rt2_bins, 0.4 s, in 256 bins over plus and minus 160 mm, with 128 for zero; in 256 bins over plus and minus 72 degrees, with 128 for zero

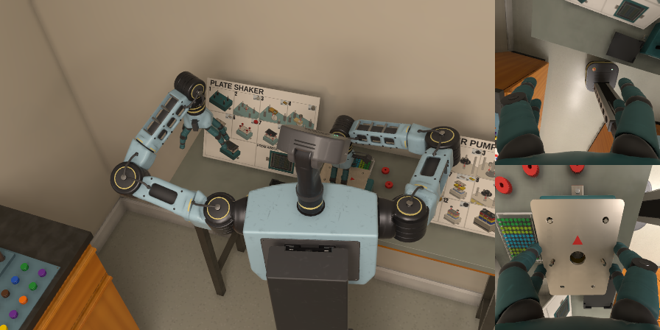R 448 -69 102, 0 -1 -100, -97 26 0, 98, tips 19 -57 131, 19 57 131, -19 57 132, -19 -57 132. L 379 347 344, 0 0 -100, 0 -100 0, 112, tips 19 66 131, 19 -66 131, -19 -66 131, -19 66 131. Base. Camera -830 -96 1638, 64 17 -75, 12 -99 -12

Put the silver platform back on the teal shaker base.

0 129 128 119 128 128 128 65 128 128 128 128 128 128 128 128 128 128 128 128 128 128 128 128 128 128 0 128 128 128 128 128 128 128 128 128 128 128 128 128 128 128
